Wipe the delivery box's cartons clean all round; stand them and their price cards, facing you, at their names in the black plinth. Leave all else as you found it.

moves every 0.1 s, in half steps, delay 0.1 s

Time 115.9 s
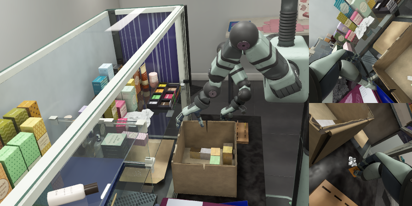C529 R572750629501600502402500522000t513533604i518545605m503544606r490539603e588653676 L520690535500600500597501477081t513510603i518411604m503411605r489410602e565585493

R463454515
R463454521
R463454519500500500500e509468511
R455446517498500500500e484450497
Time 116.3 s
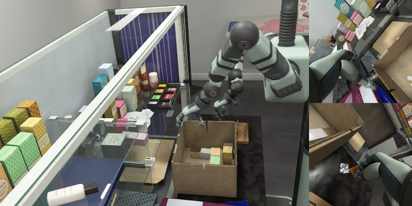C529 R563740633500600501403500522000t513533604i518545605m503543605r490539603e601648685 L520690535500600500597501477081t513510603i518411604m503411605r489410602e565585493

R445432518
R445420514496500498500
R448414506494500498500
R452412498492500499500
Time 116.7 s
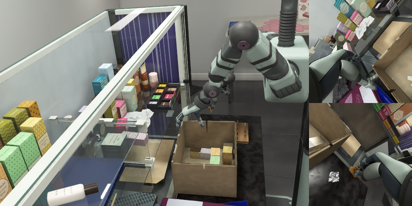C529 R551724636500600497402501522000t513533604i518545605m503543605r490539603e599634684 L520690535500600500597500477081t513510603i518411604m503411605r489410602e565585493

R453408491490500499500
R455408487490500499500
R455406485490500499500e501456490
R455408487490500499500
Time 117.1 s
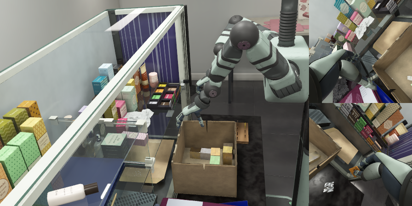C529 R540704634501599490402503522000t513533604i518545605m503543605r490539603e600622682 L520690535500600500597500477081t513510603i518411604m503411605r489410602e565585493

R453414489490500499500
R445426494492500499500
R434442501494500498500
R424464508
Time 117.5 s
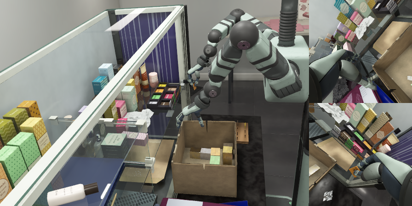C529 R528686633502598483403506522000t513533604i518545605m503543605r490539603e598615679 L520690535500600500597501477081t513510603i518411604m503411605r489410602e565585493

R417484514
R425502516500500502500t499506498i500496498m501496499
R441514512
R465522509
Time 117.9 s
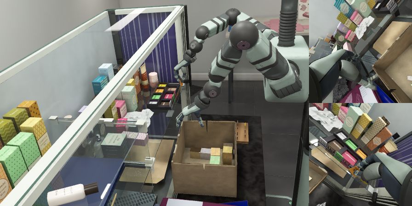C529 R511684636502598482403506522000t513533604i518545605m503543605r490539603e589615673 L519690535500600500597500477081t513510603i518411604m503411605r489410602e565585493

R484526505
R496522502
R502514500e494518502
R504508500
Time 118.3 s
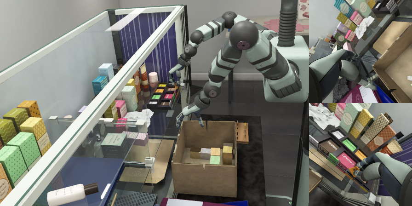C529 R507689637502598482403506522000t513533604i518545605m503543606r490539603e587618673 L520690535500600500597500477081t513510603i518411604m503411605r489410602e565585493

R502502500
hold
hold
hold
R504500500500496500500
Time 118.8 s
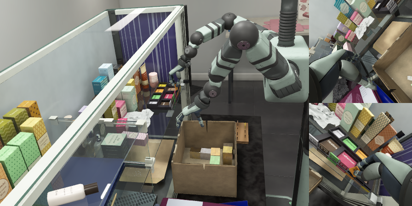C529 R507690636502598482403506522000t513533604i518545605m503543606r490539603e587619673 L520690535500600500597500477081t513510603i518411604m503411605r489410602e565585493

R502502500502492502500
R502506498504488504500
R502506498506484504500
R504506498504484504500
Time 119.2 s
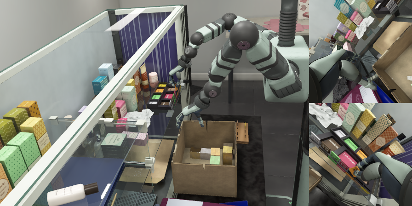C529 R507691636502599484401504515000t513533604i518545605m503543606r490539603e588620673 L520690535500600500597500477081t513510603i518411604m503411605r489410602e565585493

R502506498502490504500
R502508500502496502500
R502506500
R502506500
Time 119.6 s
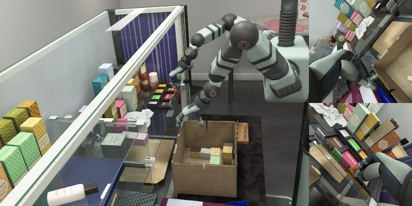C529 R507693636501599486400502508000t513533604i518545605m503543606r490539603e588621674 L520690535500600500597500477081t513510603i518411604m503411605r489410602e565585493

R502498500
hold
hold
hold
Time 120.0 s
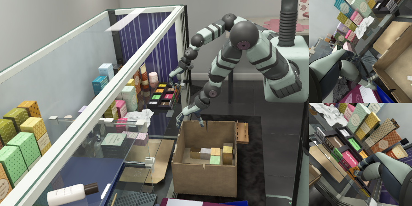C529 R507693636501599486400502508000t513532604i518545605m503543606r490539603e588620674 L520690534500600500597500477081t513510603i518411604m503411605r489410602e565585493

hold
R504498498i500497499m500496497
hold
R502498500
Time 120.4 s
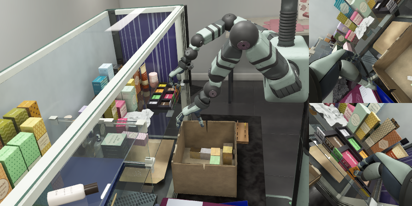C529 R507693636501599486400502508000t513532604i518545605m503543605r490539603e588620674 L520690535500600500597500477081t513510603i518411604m503411605r489410602e565585493

R500500500
R500500500
R500500500500498500500
R500500500
